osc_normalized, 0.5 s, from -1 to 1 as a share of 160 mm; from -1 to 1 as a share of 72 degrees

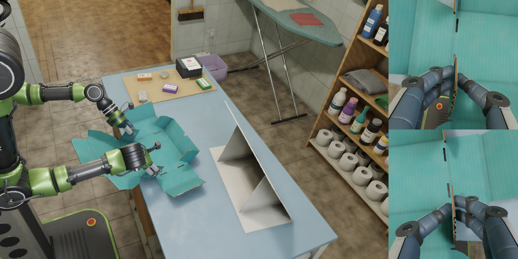R 441 -136 68, 46 4 -89, 7 -100 0, 0, tips 0 -7 144, 12 7 146, -12 5 146. L 419 96 67, 46 5 -89, 10 -99 0, 0, tips 0 9 146, 12 -6 147, -12 -7 147. Base. Camera 204 -879 1025, 34 64 -69, 91 -42 6

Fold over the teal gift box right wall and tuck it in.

[-0.033, 0.017, 0.002, 0.000, 0.001, -0.031, 1.00, 0.000, -0.009, 0.008, 0.000, -0.007, -0.004, 0.000, 0.000, 0.000, 0.029, 0.021, -0.005, 0.001, 0.001, -0.030, 1.00, 0.000, -0.091, -0.076, 0.000, 0.081, -0.059, 0.000, 0.085, -0.052, 0.000, 0.000, 0.000]
